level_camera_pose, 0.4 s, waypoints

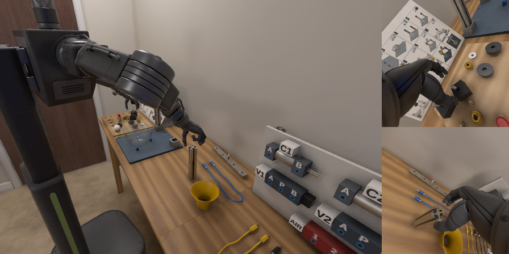R 16 407 683, 0 100 0, 96 -1 27, 50, tips 13 8 105, 20 70 105, 5 71 105, -9 33 56, -18 33 50. L -429 500 1333, 0 100 0, -100 0 -5, 60, tips 13 -3 105, 20 -76 106, 5 -76 106, -8 -34 55, -18 -33 50. Base. Camera 590, 1 44 90, 100 -2 0
R504602421500600500596499527050t500500500i500500500m500500500r500500500l500500500 L393625583500600500400500495060t500500500i500500500m500500500r500500500l500500500 B500500500

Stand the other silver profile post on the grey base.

R503610421i500499500m500499500r500500499 Lt500501500
